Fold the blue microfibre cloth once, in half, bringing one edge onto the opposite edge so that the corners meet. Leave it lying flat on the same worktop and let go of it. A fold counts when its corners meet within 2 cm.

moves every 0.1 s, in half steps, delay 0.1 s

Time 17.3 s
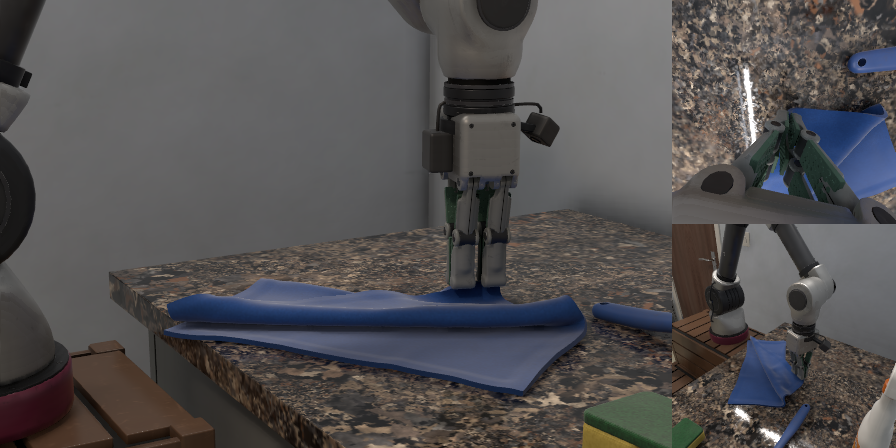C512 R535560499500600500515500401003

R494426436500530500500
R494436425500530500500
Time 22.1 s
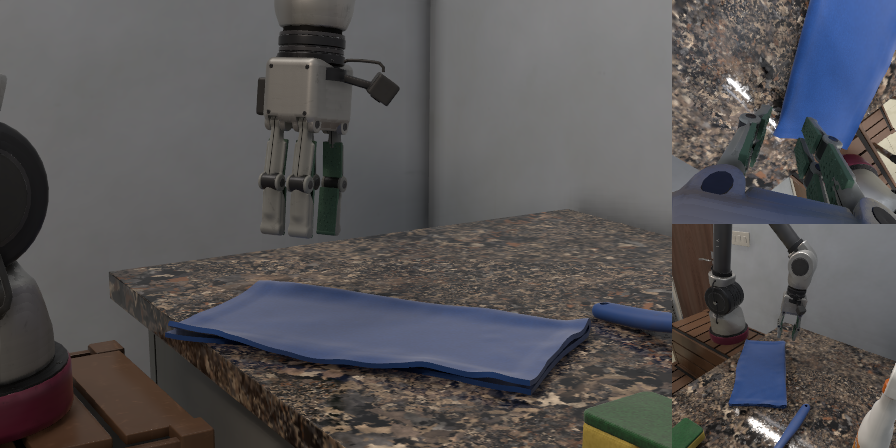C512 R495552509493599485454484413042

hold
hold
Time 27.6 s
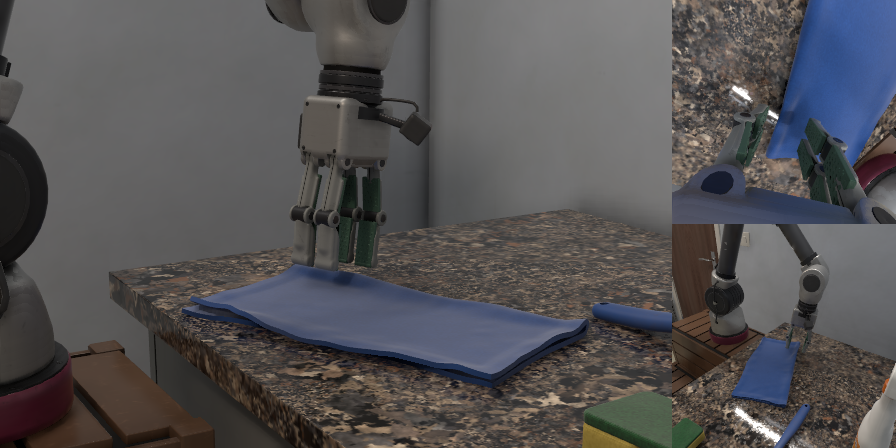C512 R503560516490599488438484423062

R507432507500500500527
R511422511500500500535
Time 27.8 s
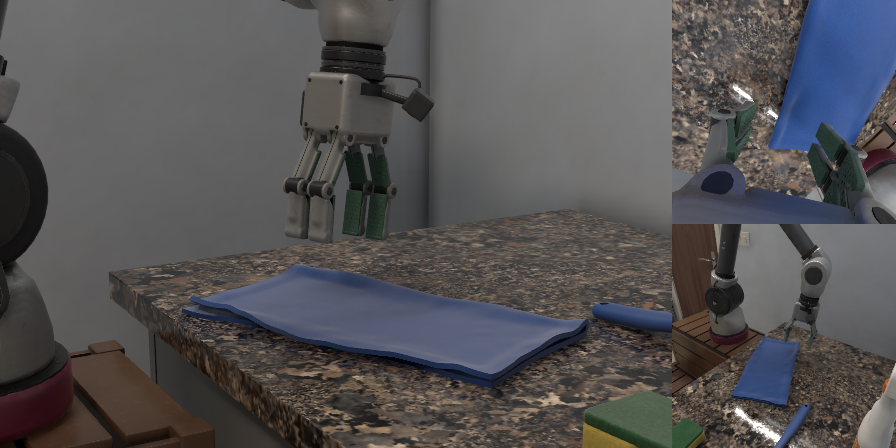C512 R504554517490599488438484423089

R514418514
R515422516
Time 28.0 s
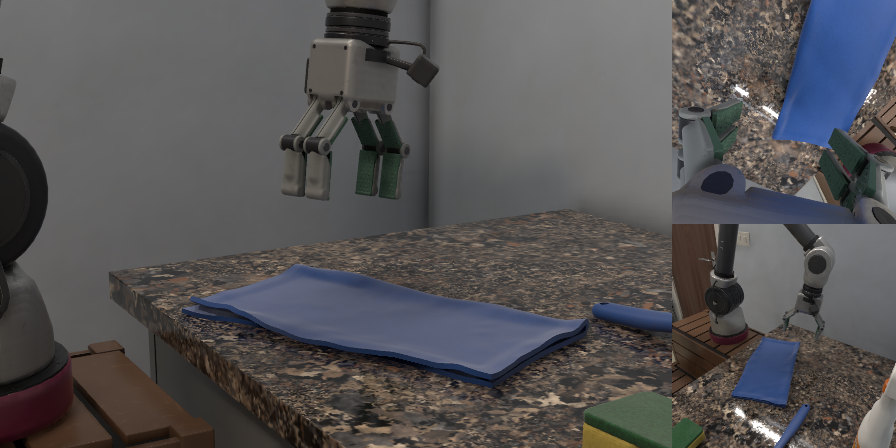C512 R505546518490599488438485423112

R514434514
R513450513
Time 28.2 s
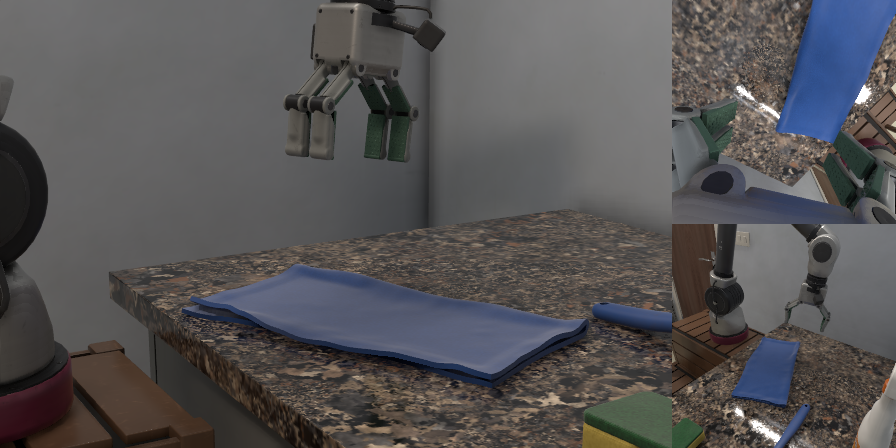C512 R507538520491599488438485423112

R507470507
hold
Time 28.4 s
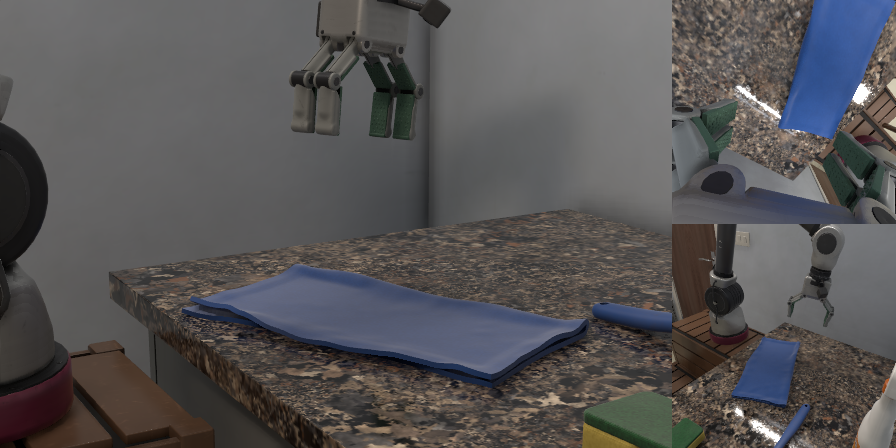C512 R508533522490599488438485423112

hold
hold
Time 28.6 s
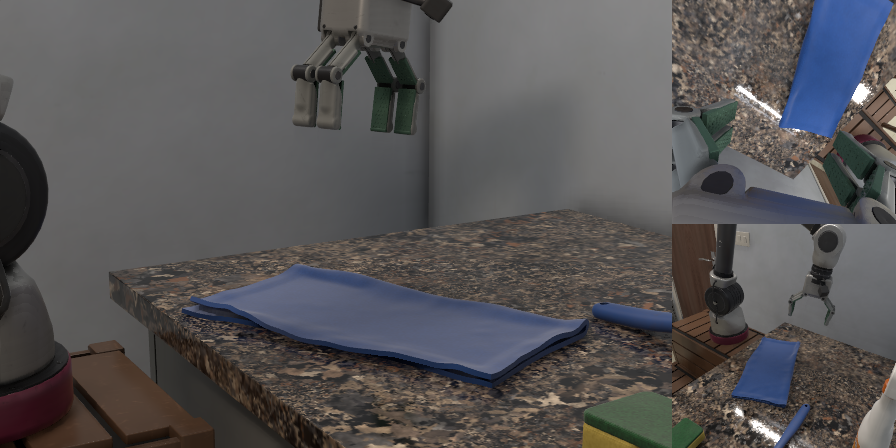C512 R508533522490599488438484423112

hold
hold
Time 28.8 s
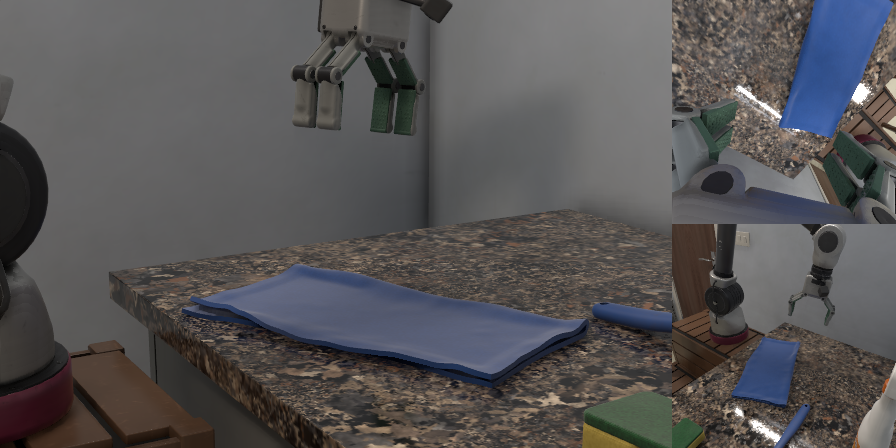C512 R508533522490599488438484423112

hold
hold
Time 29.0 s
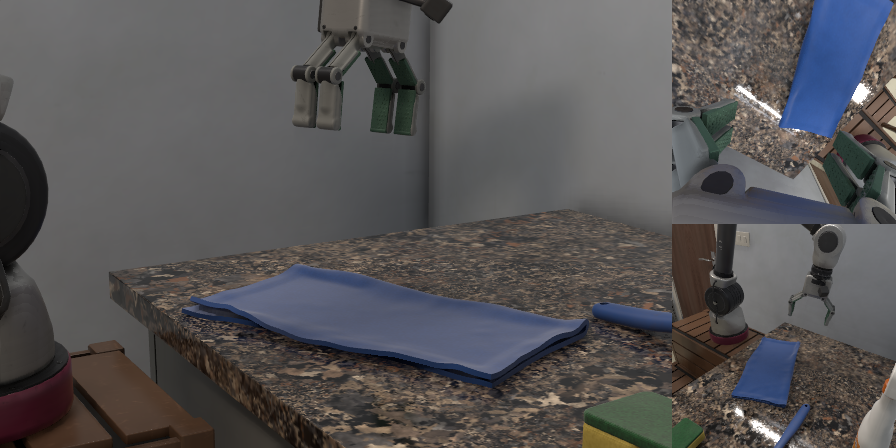C512 R508533522490599488438484423112

hold
hold
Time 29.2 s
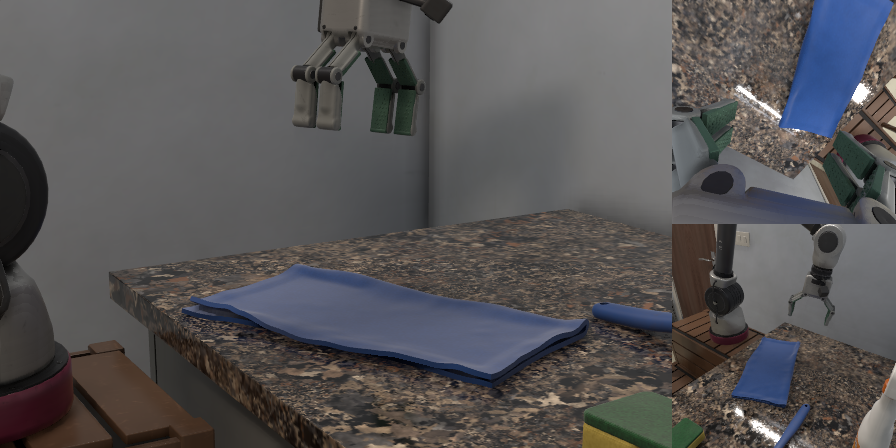C512 R508533522490599488438484423112

done
